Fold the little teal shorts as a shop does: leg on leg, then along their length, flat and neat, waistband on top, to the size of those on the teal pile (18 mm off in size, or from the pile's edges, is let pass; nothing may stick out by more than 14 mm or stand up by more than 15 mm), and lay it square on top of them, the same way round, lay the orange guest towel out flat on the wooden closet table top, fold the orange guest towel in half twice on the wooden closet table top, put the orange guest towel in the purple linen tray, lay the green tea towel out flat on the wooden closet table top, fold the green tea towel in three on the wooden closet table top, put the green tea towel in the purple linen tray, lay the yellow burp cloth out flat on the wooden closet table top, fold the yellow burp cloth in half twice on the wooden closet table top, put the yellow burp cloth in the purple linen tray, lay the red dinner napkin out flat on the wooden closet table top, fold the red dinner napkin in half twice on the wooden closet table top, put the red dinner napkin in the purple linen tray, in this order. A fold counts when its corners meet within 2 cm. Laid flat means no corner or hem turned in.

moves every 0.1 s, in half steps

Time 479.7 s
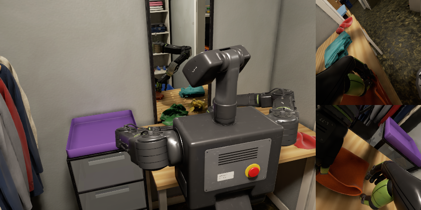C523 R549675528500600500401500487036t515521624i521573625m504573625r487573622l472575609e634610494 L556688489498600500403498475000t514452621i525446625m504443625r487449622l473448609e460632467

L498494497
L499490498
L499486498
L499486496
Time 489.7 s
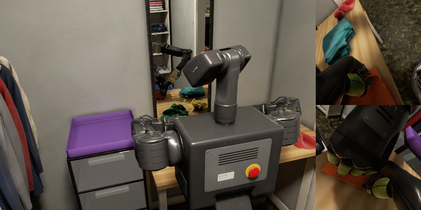C523 R559692517500600500406500465000t513543625i520549625m505547625r487547622l472549610e639619490 L563686494481598491411479460000t517451620i519440626m503448624r487450622l472447609e476626475

L508504501
L508502501
L507502500
L504502499t502479489
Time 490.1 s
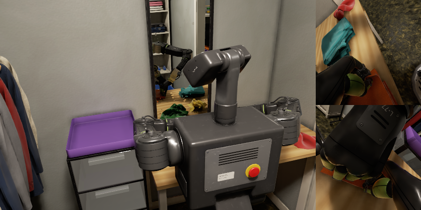C523 R559692517500600500406500465000t513543625i520549625m505547625r487547622l472549610e639619490 L565688494481598491411479460000t517451620i519440626m503448624r487450622l472447609e478627475

L503502498t501486494i500519493m501504498r500499500l500499500
L502500499t499502501i501509497m501497500r500494500l500494500
L502498499t498513504i501502499m501494502r500493500l500493500
L502498499t497518504i501500498m501491501r500490500l500492500
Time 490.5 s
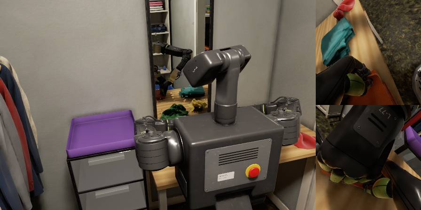C523 R559692517500600500406500465000t513543625i520549625m505547625r487547622l472549610e639619490 L566688494481598491411479460000t517454621i521439627m504445624r487445622l472442609e479627475

L502498499t497520504i500499498m501491501r500492500l500493500
L502500499t499511501
Lt500503500i500498500m500498500
Lt500501500i500496501m499497500r500496500l500496500
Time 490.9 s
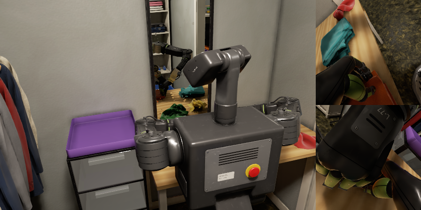C523 R559692517500600500406500465000t513543625i520549625m505547625r487547622l472549610e639619490 L567688494481598491411479460019t515471624i521438625m505436625r487437622l472436609e480627475

Lm499498500l500496500
L499498498t500504500i500495500m500496500r500495500l500494500
R499502498500502500500t503515495i500493497m500498498r500502500l500502500 L499496498i500496500m500497500
R498500501498504501500t502505497i501500499m499503499r500505500l500504500 L502494499t500505500i500495500m500496500r500496500l500496500
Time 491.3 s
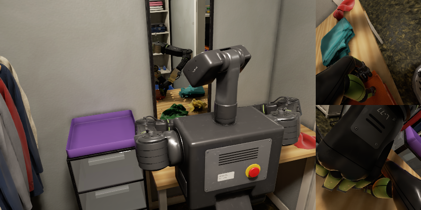C523 R559692517500600500406500466000t513543625i520549625m505547625r487548622l472549610e639619490 L567688495481598491411479460026t515474624i521433625m504433625r487432622l472430609e480627475

R498488507498506504500t502490499i501512501m499516502r500511500l500514500e501494502 L502486499
R494474512499508506500t502495499i500505500m500507500r500507500l500506500 L502476499t500504500i500496500m500496500r500496500l500496500e502482506
R490460520499510506500t501484500i500515500m500513500r501510500l500515500 L499468498
R485454523499510506500t500494500i500505499m500503499r500506500l500505500 L500462500t501503500i500498500m500497500r500497500l500497500
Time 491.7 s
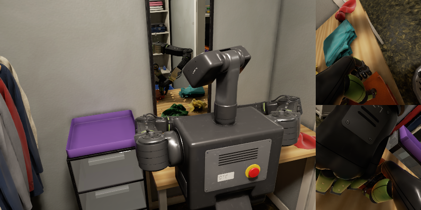C523 R558687520496600499404496471008t515536624i521558626m504558625r487557622l472560610e640617490 L567684495481598491411479460035t514478624i521428625m504428625r487428622l473425609e480624476

R485462521498506504500t500489500i500511500m500511500r501508499l500510500 L499468498
R491470514498504504500r500509500l500507499 L500472500t500501500i500499500
R495482506
R498492501 L500494497
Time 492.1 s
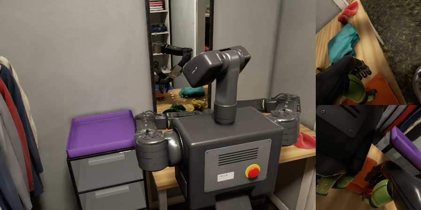C523 R556681524493600498404493475028t515525624i521569626m504569625r488568622l472571609e639615490 L567679495481598491411479460038t515480624i521427625m504427625r487426622l473424609e480621476

hold
hold
R492504503500500503500t500498500i500501500m500501500r500502500l500501500 L500508500500498500500
R485510511499498508500t500496500i500504500m500504500r500504500l500503500 L502518503t500502500i500499500m500498500r500498500l500498500
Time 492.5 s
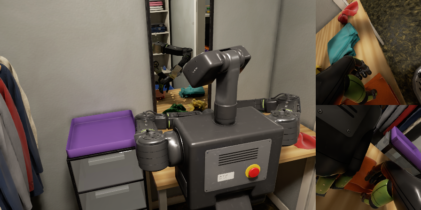C523 R556681525492600498404492475030t515525624i521569626m504570625r488570622l472572609e639616491 L568679495481598491411479459038t515480624i521427625m504427625r487426622l473424609e480622476

R481516514497496512500 L506528505502496499500
R479518515496494515500t500496500i500504500m500504500r500504500l500504500 L509534506502496496500i500498500e510532493
R484518512496494515500 L507530502e507538490
R492518506498496511500 L502524499502498499500e505534489
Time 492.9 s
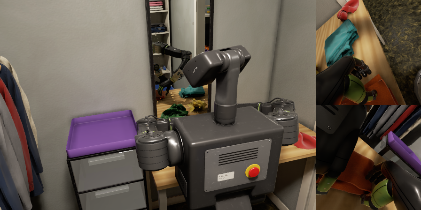C523 R551685528482598495406481472039t515520624i521574626m504574625r488575622l472577609e634622492 L569686497483598491412481457042t515481624i521425625m504425625r487424622l473422609e482628475

R498518501 L499518496e503530490
R499516498 L499516496e501526492
R499514498 L499512498
R497512500 L499510498
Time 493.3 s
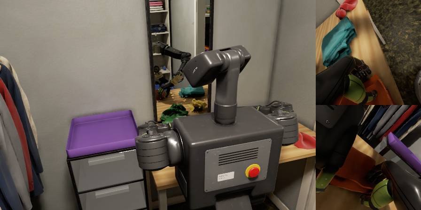C523 R551689528480598494407479471040t515520624i521574626m504575625r488575622l472577609e633625492 L569690496483598492412481456042t515482624i521425625m504425625r487424622l473422609e482633473

L499506498
R498502497t500502500i500498500r500495500l500495500 Lt500498500r500504500l500504500
Rt500501500i500499500m500498500r500499500l500499500 L498502497t500498500i500501500m500501500r500501500l500501500
Rm500499500r500497500l500497500 L498502497498500501500t500499500i500500501m500501500r500504500l500504500
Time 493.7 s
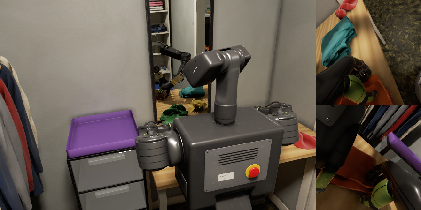C523 R551690528480598494407479471038t515521624i521573626m504574625r488572622l472574609e633626492 L570691497483598492412481456042t515482624i521425625m504425625r487427622l473425609e482633473

R498498497t500505500i500497500m500499500r500496500l500496500 L496502495498500504500t501492499i500503500m500502500r500504500l500504500
Rt500504500i500496500m500495500r500497500l500497500 L495504496498500507500t501483497i500508499m500504499
R495498496t500504500m500498500r500496500l500496500 L494504495498500507500t502473493i500514497m500507498r500503500l500503500
Rt501510498i499493498m500496499r500496500l500496500 L492502496498500507500t502474492i500514497m500508498r500503500l500503500
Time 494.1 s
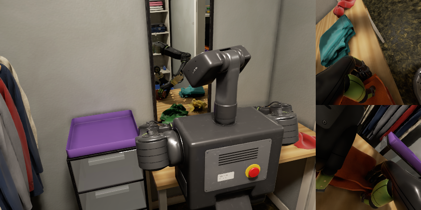C523 R550690528480598494407479471032t515524624i521571626m504571625r488569622l472571609e633626492 L569691496480597490413477457021t515467622i521433624m504429624r487431622l473429609e484633474

R492498496t501516496i499490498m500495499r500496500l500496500 L494500495496500505500t503476490i500515496m500510498r500504500l500504500
R492498496t501515496i500490498m500495499r500497500l501497500 L494498495496500505500t502486494m500508498r500505500l500505500
R493498498m500496499r500497500l501497500 L494498495498500504500t501493498m500506499r500505500l500505500
R495498496t500505499i500494499m500496500r500497500l500497500 L494498495499500506500t501497500i499508498m500504500r500505500l500505500
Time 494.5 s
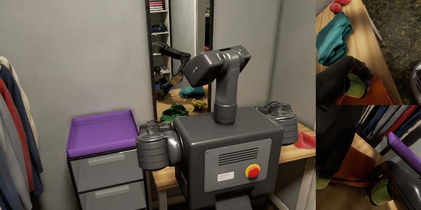C523 R549690528480598494407479471010t516539621i521563624m504566624r488565622l473566609e632626492 L568691496476596488414473457000t517450616i521441623m504439622r487436622l473434609e484632474

R495498496i500494499r500497500l500497500 L494498495t500498500r500505500l500505500
R495498496t500504499m500497500r500497500l500497500 L495496496500500503500t501495498i499508498m500504500r500504500l500504500
R494498495t501506499i500494499m500497500r500497500l500497500 L492496496t501494498r500504500l500504500
R492496496m500497499r500497500l500497500 L492496496t502491497i500508498m501504500
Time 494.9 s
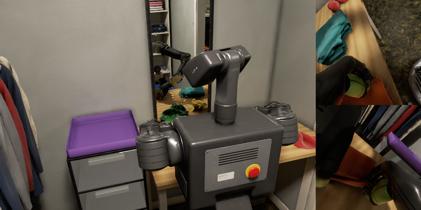C523 R548690527480598494407479471007t516540621i521560624m504563624r488561622l473563609e632626492 L567691495474596487414471457000t516451618i520444623m504443623r487441622l473439609e484631474

R492496496i499494498m500497499 L492498496t502488495i500510497m501504499r500503500l500502500
Rt501507498i499493498m500496499r500497500l500498500 L494498495t502485493i500512496m500505499r500503500l500502500
R495498496l500498500 L495496494t502484491i499513495m500506498r500503500l500503500
L496496495t502485492i499513495r500503499l500503500
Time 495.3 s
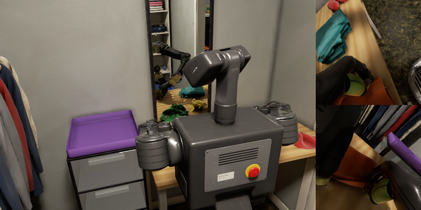C523 R547689527480598494407479471004t515540622i521559624m504560624r488557622l473560609e631626492 L566691494474596487414471457000t516448618i521446623m504446623r487445622l473442609e483631474

Rt501508497i500493498r500499500l500498500 Lt502488494i499512495l500503500
Rm500497499 Lt499514507i500499502m500498503r500498500l500498500
Lt499510507i500500502m500500503r500505500l500505500
Rt501509497r500499500 L498498497t499508505i499501501m500501502r500505500
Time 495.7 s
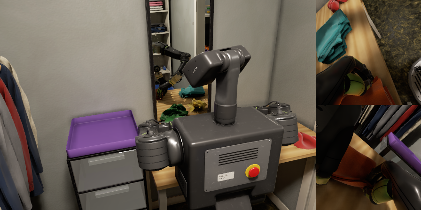C523 R547689527480598494407479471004t515540622i521559624m504560624r488556622l473558609e631626492 L565691494474596487414471457000t515455623i521445625m504446625r487446622l473444610e483631474

Lt500499501i500505500m500505500
R498498497 L496496498500500497500t501495500i500505500m500505500r501504500l500504500
R496496498500500497500i499493498l500499500 L495494496502500496500i500506499m500505500
R496492498501500494500 L495490496502500493500t501493498m500502499
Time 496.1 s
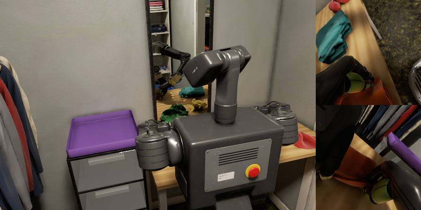C523 R547689527481598494406480471004t515540622i521559625m504560624r488556622l473558609e631625492 L565690494475596488414472457000t515457626i522448626m504450626r488452622l472451610e482631474

R494486495501500494500 L495484496504500492500t502477491i498514494m500508496
R494482495502500496500i500492498m500497500 L494480495504500492500t504465483i497520491m501511494
R492478496502500496500r500499500e498478507 L492476493502500493500t506462480i497523489m501512494
R494474495502500496500t502510497 L490472493502500493500t506464481
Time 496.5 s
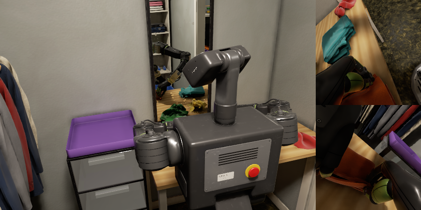C523 R546686527484599495406483471003t515540622i521557625m504559625r488556622l473557609e631622494 L564687494481598490413478456000t514452624i523449626m505450626r488453622l473451610e477631473

R492472493502500496500m501496499r500498500l500499500 L490470493504500495500
R492476496502500496500t501511496i500492497 L491474494504500495500
R493482498t501512496l500498500 L494484495502500496500m498513493
hold
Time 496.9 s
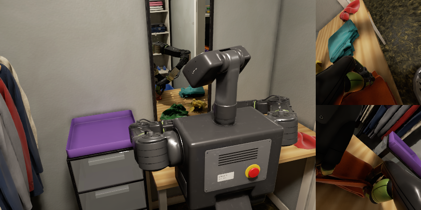C523 R545682526486599496405486471003t516540623i521557625m504559625r488554622l473556609e631619494 L563682493484598492412483456000t515452624i523449626m507450626r488453622l473451610e474630473

R498496497i499492497m500496498
Rm500495498r500499500 L499498498
Ri499491497
hold
R499498498
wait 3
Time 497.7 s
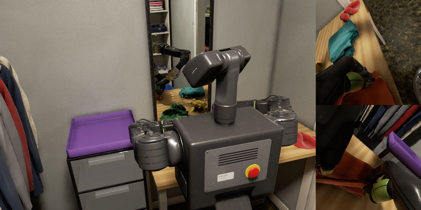C523 R545681526486599496406486470003t516540623i521557625m504558625r488553622l473555609e631619494 L563682493484598492412483456000t514451624i523450626m505450626r488453622l473451610e474630473

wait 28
R498496497 L501496502500496500500i496521490
R496494498 L505496504498492501500t505473487i496518492m500510495r500499500l500499500
R493492498 L508494504498488504500t502495497i498503498m499496500r499493500l499492500
R492490496 L509494506498486504500t501505500i499499500m499498499r500494500l501496499
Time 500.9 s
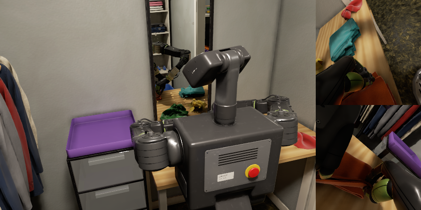C523 R544681526486599496406486470003t516540623i521557625m504558625r488553622l473555609e630618494 L564682494483598490415481452000t514452624i523449626m504450626r488451622l473449610e476630474

R494488495 L510492507498484504500t501521501i500486500m500488499r500484500l500486500
R494488495 L512492506498484504500t502507500i500494500m500497499r500497500l500496500
R494490495 L512492506498484504500t502515500i500487500m500488500r500488500l500488500
R494490495 L512492506500484503500t500503500i499497499m500497500r500498500l500496500
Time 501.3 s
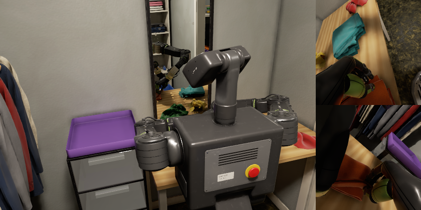C523 R543679526486599496405486471003t516540623i521557625m504558625r488553622l473555609e630617495 L566680495482597486421477442009t515465625i522440626m504442625r487441622l473439609e480629475

R495492496 L509494506500486503500t500514500i499486499m500485500r500486500l500487500
R494492499 L505494504498490501500t500512500i499487500m500487500r500488500l500489500
Lt500511500i500489500r500490500l500489500
Lr500495500
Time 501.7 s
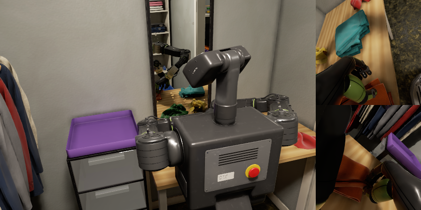C523 R542678526486599496406486470003t516540623i521557625m504558625r488553622l473555609e630617495 L568680497482597484426476437039t515480625i521426626m504426625r487426622l473425610e483628475

hold
hold
hold
R500498497498498504500 L497502502500500503500
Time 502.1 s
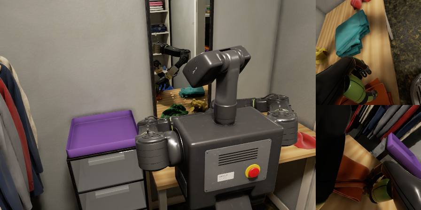C523 R542678526486599496406486470003t516540623i521557625m504558625r488553622l473555609e630617495 L568680497482597484426476437042t515482625i521425625m504425625r487424622l473423610e483628475

R500498497496498508500 L492508506496502505500
R502500499495498514500 L490512510495502506500
R502500499494498519500 L489516513493502508500t500499500m500501500r500501500
R502500499494498522500 L491518511493504510500
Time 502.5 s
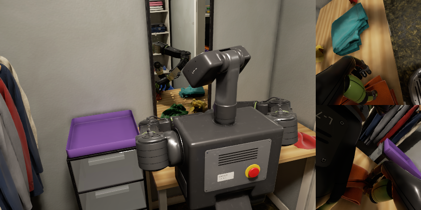C523 R542678525475596492409473469003t516541623i521558625m504559625r488553622l473555609e631621494 L566683499476595480427469439041t515481625i521425625m504425625r487425622l473423610e485628475

R503498498494498519500 L493518508493504510500
R502498499495498516500 L496518505495502506500
R500498497497498512500 L498518501496502505500
L499520498e510502500
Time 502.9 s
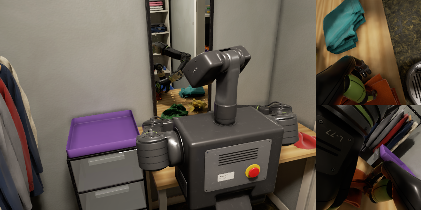C523 R543678525465593488412463469002t516541623i521558625m504559625r488553622l473555609e632627492 L565688500470593477427462442040t515481625i521425625m504426625r487425622l473423610e489629475

R499498498 L498520497
Re495494504 L496512495
L496504495
R499496498500500500500 L494502495
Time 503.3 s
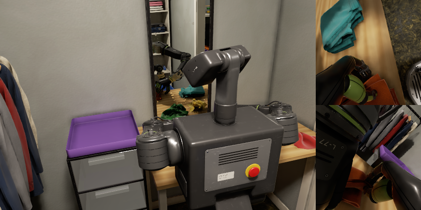C523 R543678526465593488412463469002t516541623i521558625m504559625r488553622l473555609e632626492 L565690500471593477427463442040t515481625i521425625m504426625r487425622l473423610e488629475

L491502491
L487500489
R498498497 L483500487
L483500487
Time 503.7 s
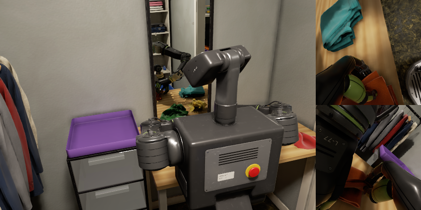C523 R543678525465593488412463469002t516541623i521558625m504559625r488553622l473555609e632626492 L563690498471593477427463442040t515481625i521426625m504426625r487425622l473423610e486630475

L486500488
L487500489
L487500489
hold
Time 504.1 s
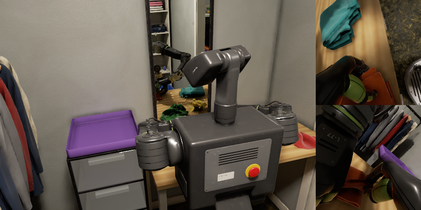C523 R543678525465593488412463469002t516541623i521558625m504559625r488553622l473555609e632626492 L561690497471593477427463442040t515481625i521426625m504426625r487425622l473423610e483630475

R499498498
hold
Lt500496499i500501500m500501500r500506500l500506500
Lt501492499i500503500m500502500
Lt501489498i500505499m500503499
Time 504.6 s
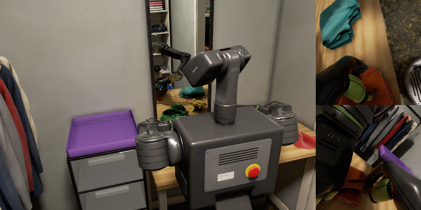C523 R543678526465593488412463469002t516541623i521558625m504559625r488553622l473555609e632626492 L561690497471593477427463442034t515476624i521428625m504427625r487430622l473428610e483630475

L496500498r500502500l500503500
Lt501488497i500506499m500505499r500502500l500503500
Lt501488497i500507499m500505499r500502500
L500494497t501481494i499511498m500507499r500502500l500502500
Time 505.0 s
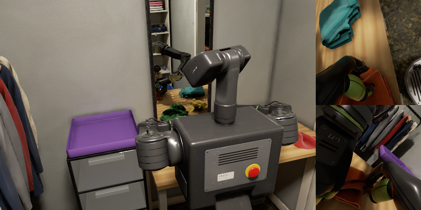C523 R543678525465593488412463469002t516541623i521558625m504559625r488553622l473555609e632626492 L560690497470593477428462442015t516463621i521435624m504433624r487433622l473431610e483630474

Lt502481493i499512497m500507498r500503500l500503500
L499494498t502481491i499512496m501508498r500504500l500504500
L499494498t502485494i500511497r500505500l500504500
L499494498t502483492i500512496m500506499l500504500
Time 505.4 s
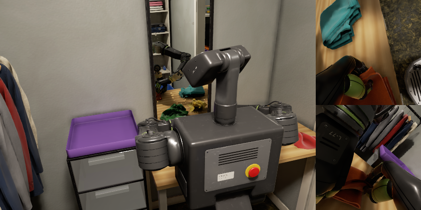C523 R543678525465593488412463469002t516541623i521558625m504559625r488553622l473555609e632626492 L560689497470593477427463442003t517456620i520439623m505438623r487437622l473435610e483630475

L500494497t502482492i500513496r500503500
L500494497t502481491i500514495m500507498r500503500l500503500
Li500515495
L499496498t502480490i499516495m501508498r500503500l500503500
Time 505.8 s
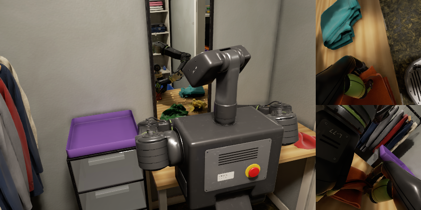C523 R543678526465593488412463469002t516541623i521558625m504559625r488553622l473555609e632626492 L561688497470593477427463442002t517455620i522439624m504438624r487441622l473439610e483629475

hold
Lm500509497
Lt502479489i499517494r500501500l500502500
L499496498t503478489m500509497r500501500
Lt503478489
L498496497500500497500i500518494r500502500
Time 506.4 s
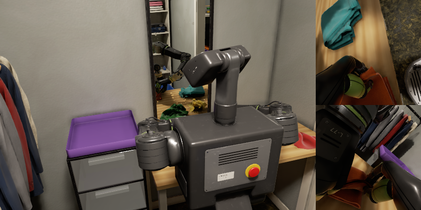C523 R543678526465593488412463469002t516541623i521558625m504559625r488553622l473555609e632626492 L561688497470593477427463442002t516456621i520439625m504440625r487443622l473442610e483629475

L498496497502502496500t503477488i500518493m501510496l500501500
L496494495505504494500
L496490495506506491500t503476488i500518493l499501500
L495486494507508490500
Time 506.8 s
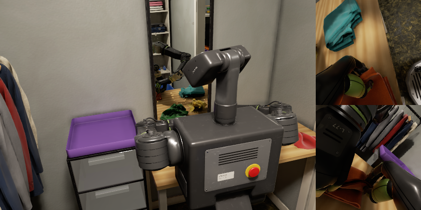C523 R543678526465593488412463469002t516541623i521558625m504559625r488553622l473555609e632626492 L560687496474595480424468443001t517456621i520439625m504440625r487445622l473443610e480629474

L492484493507508490500r500501500
L492480493507508490500i499519493l500501500
L491480494506506491500t502476487m500511495
L492480496505504494500
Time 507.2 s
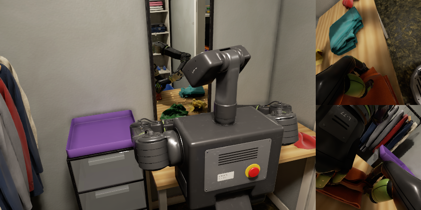C523 R543678525465593488412463469002t516541623i521558625m504559625r488553622l473555609e632626492 L559684496480597487419476446001t517456621i522440626m504440625r487445622l472443610e474629473

L494484495504504495500r500501500
Lt502475487i498519492l500501500
hold
hold
Li497520492
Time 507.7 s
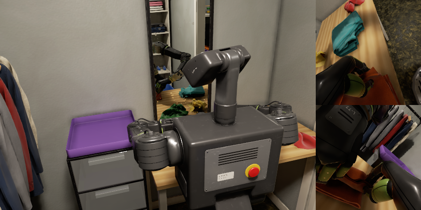C523 R543678526465593488412463469002t516541623i521558625m504559625r488553622l473555609e632626492 L559682496482598488418479447001t518456621i523440626m503440625r487446622l472444610e472629473

hold
hold
Lm501511496
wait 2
Lr500501500l500501500
Lt503474487i500521492
hold
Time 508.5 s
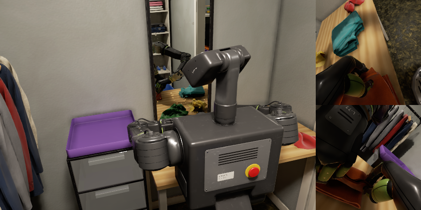C523 R543678526465593488412463469002t516541623i521558625m504559625r488553622l473555609e632626492 L559682496482598488418479447001t517456622i520439626m503441626r487447622l472445610e472629473

Lm502511495
Lt502474486i498522491m502512495r500501499
Ll500501500
hold
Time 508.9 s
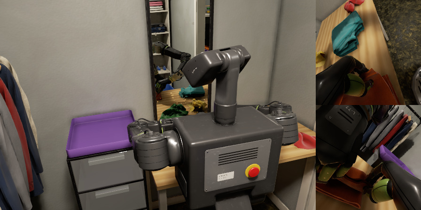C523 R543678526465593488412463469002t516541623i521558625m504559625r488553622l473555609e632626492 L559682496482598488418479447000t517455622i519439626m504441626r487448621l472446610e472629473

hold
R498496497 L498496497502500499500
R495492494500500497500 L494488495502504496500
R490484490502500493500 L489478491504508495500
R482478486505500489500 L482466486506514491500
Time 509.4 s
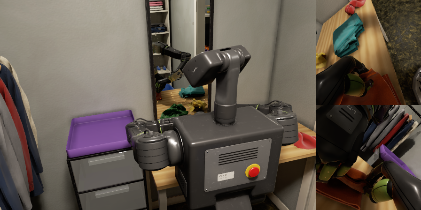C523 R542676524468594489411466469002t516541623i521558625m504559625r488553622l473555609e632623493 L557679495485598491415482450000t517455622i519439626m504441626r487448621l473446610e468628472

R475472483505500486500 L474460482506516488500
R471472481505500486500 L469462478506518488500
R470474482503500488500 L466466478506518488500
R471478484502500493500 L466470478504512492500
